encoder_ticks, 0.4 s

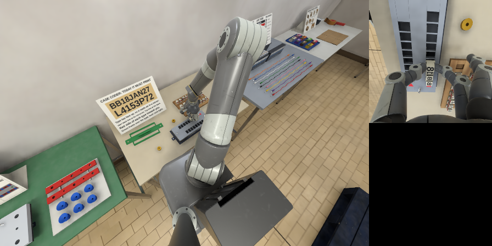R joints 51 35 27 125 -42 31 -12, 443 -193 87, 1 0 -100, 99 13 1, 15, tips 0 -20 175, 30 94 176, 0 18 177, -30 95 176. Torso joints 898. Base. Camera 0 122 873, 46 -26 -85, -50 -87 0
2626,2448,2352,3472,1569,2396,1910,15,0,-20,175,30,94,176,0,18,177,-30,95,176,898,0,0,2048

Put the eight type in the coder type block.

2614,2461,2339,3471,1562,2382,1925,0,0,-12,172,30,94,176,0,5,173,-30,95,176,898,0,0,2048
